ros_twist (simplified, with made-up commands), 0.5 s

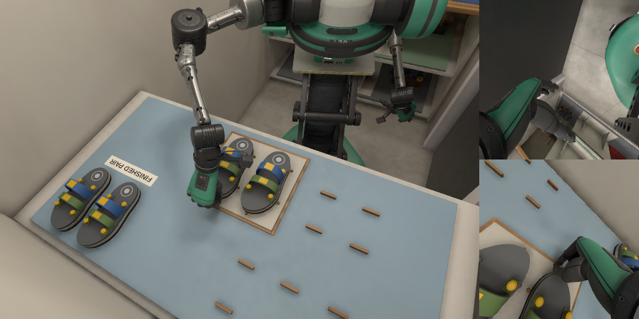R 628 -299 883, -25 7 -97, 93 -26 -26, 0, tips 15 41 124, 17 51 125, 6 45 63, -10 43 56, -22 42 51. L 12 275 653, -77 -19 -61, -25 -78 57, 96, tips 15 12 123, 21 -106 124, 4 -106 125, -13 -107 122, -28 -104 102. Base. Camera 969 -100 1596, -55 -19 -81, -18 98 -10

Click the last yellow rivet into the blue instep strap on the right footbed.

right_twist: {linear: {x: 0.033, y: 0.090, z: 0.001}, angular: {x: 0.00, y: 0.01, z: 0.00}}
right_gripper: {position: 0.000}
right_thumb: {thumb_x: 0.000, thumb_y: 0.000, thumb_z: 0.000}
right_index: {index_x: 0.000, index_y: 0.000, index_z: 0.000}
right_middle: {middle_x: 0.000, middle_y: 0.000, middle_z: 0.000}
right_ring: {ring_x: 0.000, ring_y: 0.000, ring_z: 0.000}
right_little: {little_x: 0.000, little_y: 0.000, little_z: 0.000}
left_twist: {linear: {x: 0.000, y: 0.000, z: 0.000}, angular: {x: 0.00, y: 0.00, z: 0.00}}
left_gripper: {position: 0.096}
left_thumb: {thumb_x: 0.000, thumb_y: 0.000, thumb_z: 0.000}
left_index: {index_x: 0.000, index_y: 0.000, index_z: 0.000}
left_middle: {middle_x: 0.000, middle_y: 0.000, middle_z: 0.000}
left_ring: {ring_x: 0.000, ring_y: 0.000, ring_z: 0.000}
left_little: {little_x: 0.000, little_y: 0.000, little_z: 0.000}
cmd_vel: {linear: {x: 0.000, y: 0.000}, angular: {z: 0.000}}
